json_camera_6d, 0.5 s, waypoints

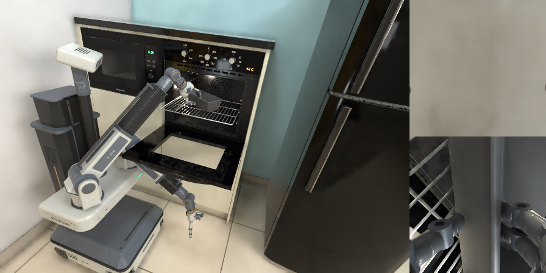R -53 -226 1239, 48 41 78, 58 -81 7, 24, tips 0 -21 146, 12 20 147, -12 21 147. L -72 630 1390, 12 90 41, -30 43 -85, 126, tips 0 75 145, 12 -74 147, -12 -74 147. Camera 1422, 11 -87 -47
{"right": {"position": [-0.053, -0.226, 1.239], "rotation": [-0.658, -0.422, 0.624, 0.585, -0.808, 0.070], "gripper": 0.024, "thumb": [0.000, -0.021, 0.146], "index": [0.012, 0.020, 0.147], "middle": [-0.012, 0.021, 0.147]}, "left": {"position": [-0.072, 0.630, 1.390], "rotation": [0.946, 0.024, -0.323, -0.302, 0.428, -0.852], "gripper": 0.126, "thumb": [0.000, 0.075, 0.145], "index": [0.012, -0.074, 0.147], "middle": [-0.012, -0.074, 0.147]}}

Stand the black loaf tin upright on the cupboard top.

{"right": {"position": [-0.053, -0.226, 1.239], "rotation": [-0.658, -0.422, 0.624, 0.585, -0.808, 0.070], "gripper": 0.005, "thumb": [0.000, -0.012, 0.146], "index": [0.012, 0.009, 0.147], "middle": [-0.012, 0.010, 0.147]}, "left": {"position": [-0.072, 0.630, 1.391], "rotation": [0.946, 0.027, -0.323, -0.303, 0.429, -0.851], "gripper": 0.126, "thumb": [0.000, 0.075, 0.145], "index": [0.012, -0.074, 0.147], "middle": [-0.012, -0.074, 0.147]}}
